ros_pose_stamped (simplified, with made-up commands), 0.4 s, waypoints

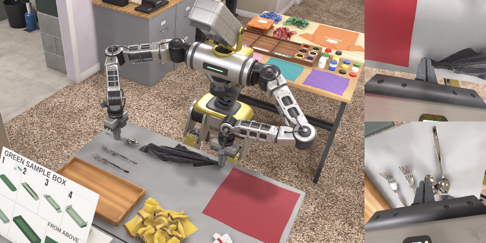R 419 -306 880, -1 0 -100, -100 1 1, 2. L 288 156 852, 1 -2 -100, -1 -100 2, 2. Base. Camera 1433 566 1952, -71 -38 -59, -50 86 5
right_pose: {position: {x: 0.4194, y: -0.3063, z: 0.8799}, orientation: {x: 0.702, y: -0.712, z: -0.001, w: 0.002}}
right_gripper: {position: 0.0020}
left_pose: {position: {x: 0.2875, y: 0.1562, z: 0.8517}, orientation: {x: 1.000, y: -0.006, z: 0.003, w: 0.010}}
left_gripper: {position: 0.0018}
base: {forward: 0.0000, left: 0.0000, turn_left: 0.000}

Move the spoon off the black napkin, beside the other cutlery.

right_pose: {position: {x: 0.4203, y: -0.3112, z: 0.8798}, orientation: {x: 0.702, y: -0.712, z: -0.001, w: 0.003}}
right_gripper: {position: 0.0000}
left_pose: {position: {x: 0.2875, y: 0.1566, z: 0.8516}, orientation: {x: 1.000, y: -0.006, z: 0.003, w: 0.009}}
left_gripper: {position: 0.0000}
base: {forward: -0.0002, left: 0.0000, turn_left: 0.000}
